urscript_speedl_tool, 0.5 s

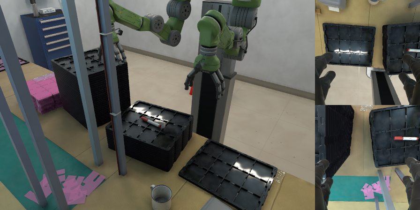R -241 434 1161, 0 100 0, 82 0 -57, 126, tips 18 -74 147, 18 74 147, -18 74 147, -18 -74 147. L 184 436 819, 0 100 0, -82 0 57, 119, tips 18 67 147, 18 -67 147, -18 -67 147, -18 67 147. Camera 909, 0 53 85, 100 1 0

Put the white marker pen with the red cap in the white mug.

speedl(in_tool([-0.002, -0.004, 0.016, 0.00, 0.01, -0.58]), a=5) # right
rq_move(0) # right
set_thumb([0.000, 0.000, 0.000]) # right
set_index([0.000, 0.000, 0.000]) # right
set_middle([0.000, 0.000, 0.000]) # right
set_ring([0.000, 0.000, 0.000]) # right
speedl(in_tool([-0.026, 0.107, 0.038, 0.00, 0.00, -0.57]), a=5) # left
rq_move(82) # left
set_thumb([0.000, -0.016, 0.001]) # left
set_index([0.000, 0.032, 0.001]) # left
set_middle([0.000, 0.032, 0.001]) # left
set_ring([0.000, -0.032, 0.001]) # left
